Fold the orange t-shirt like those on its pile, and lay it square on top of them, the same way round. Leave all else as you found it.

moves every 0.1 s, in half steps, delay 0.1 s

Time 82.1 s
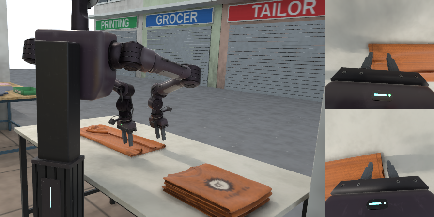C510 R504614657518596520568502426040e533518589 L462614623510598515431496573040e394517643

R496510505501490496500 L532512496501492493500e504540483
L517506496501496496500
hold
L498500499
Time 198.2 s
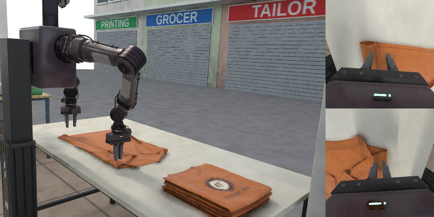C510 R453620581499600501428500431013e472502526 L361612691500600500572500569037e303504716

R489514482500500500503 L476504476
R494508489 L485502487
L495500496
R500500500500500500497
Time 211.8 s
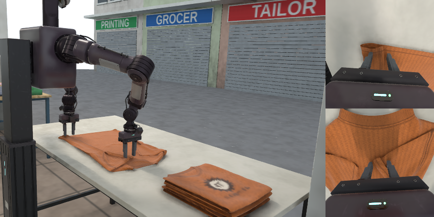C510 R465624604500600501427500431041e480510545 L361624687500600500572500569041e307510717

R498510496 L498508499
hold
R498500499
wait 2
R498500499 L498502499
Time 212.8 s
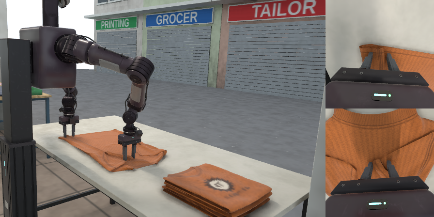C510 R464626604500600501427500431041e480512546 L361626687500600500572500569041e308511717

L498504499
hold
R498502499500500500492 L498502499501500498494
R495502496 L500502497
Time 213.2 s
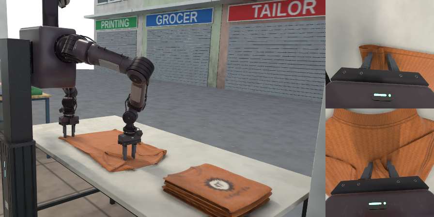C510 R464627604500600501428500431041e480512546 L361627687500600500572500569041e308511717

R494504495500500500490 L497502495500500500490
R495504493 L494502495500500500490
R494502492 L494502495500500500490
R497502495501500498490 L494502495
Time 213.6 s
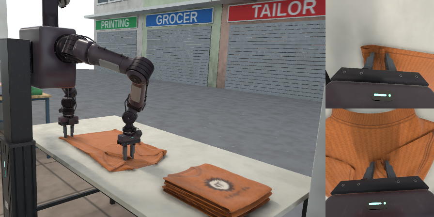C510 R464627603499600500428499431031e480512546 L360627687500600500572500569025e308511717

R495504493501500498490 L495502496501500498493
R497504495501500498495 L494504495
R495502493500500500490 L494502495500500500495
R495502493 L492502493
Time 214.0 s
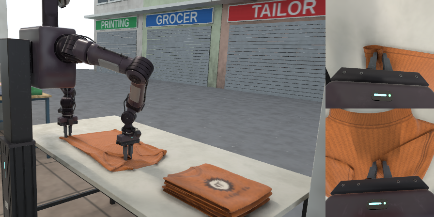C510 R463627602500600501428500431012e479512545 L359627686500600500573500569011e307511716

R495504493500500500496 L494504495500500500496
R494504492 L492502493
R494502492 L494502495
R494502492 L494504495
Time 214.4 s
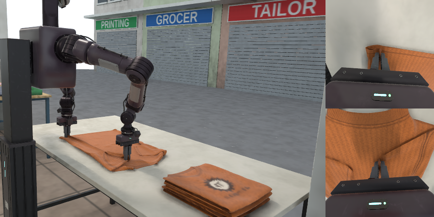C510 R462626602499600501428500431006e479512544 L358627685500600500573500569005e306511716

R495504493 L492504493
hold
R497502495 L495502496
hold
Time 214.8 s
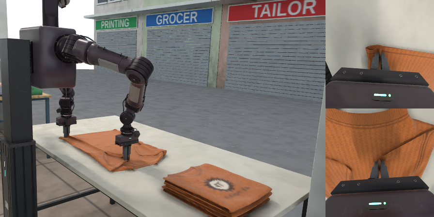C510 R461627601499600501428500431006e479512544 L358627685501600500573499569005e306511716

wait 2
R498496496 L498498499
R498490496 L498492499
R498482499501500498500 L500488500500500500495
R502476501 L502486501
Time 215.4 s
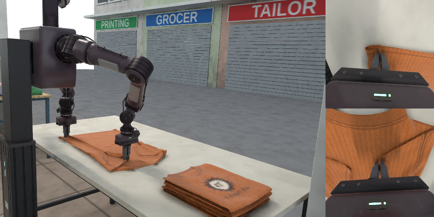C510 R461626601499600501428500431006e479511543 L358626685500600500573500569005e305511716

R503474503 L502484501
R505472504 L502484504
R508472507 L505486507
R509472508 L508488507
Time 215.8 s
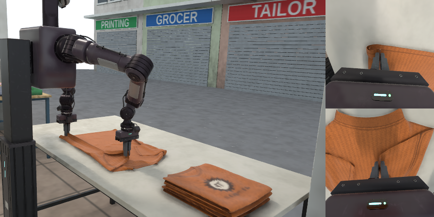C510 R462620601500600501428501431006e479509541 L358623685500600500573500569003e304509716

R511474509 L509490508
R512474511 L509490508
R512478511 L509492508
R511482509 L509494505
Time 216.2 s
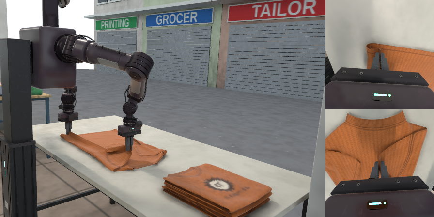C510 R464615603500600501428501431006e479507541 L360621687500600500573500569003e305509716

R506490502 L506496502
hold
hold
hold
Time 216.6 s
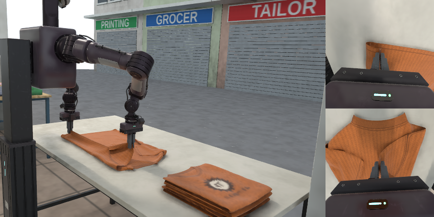C510 R466612605500600501428501431006e479506541 L362620688500600500573500569003e306509717

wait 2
R503500503 L500500503
R506502505 L502500504
R506506508 L506502505
R508508509 L508504507
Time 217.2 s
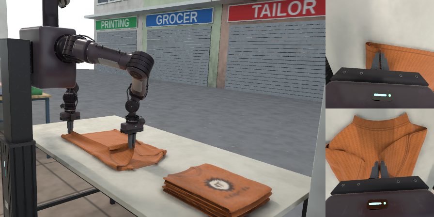C510 R467612606500600501428501431006e480506542 L362620689500600500573500569003e306509717

R509514511 L509506508
R509518511 L509508508
R509522511 L509510508
R511524509 L508510509
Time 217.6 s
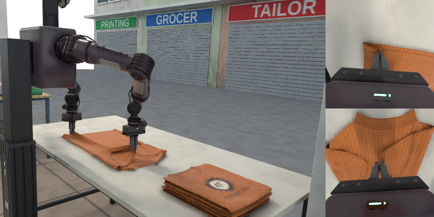C510 R469616608500600501428501431006e480508545 L364621690500600500573500569003e308510717

R511524509 L508510509
R508520509e503506527 L506510508
R508518507 L506510505
R506516505 L505508504
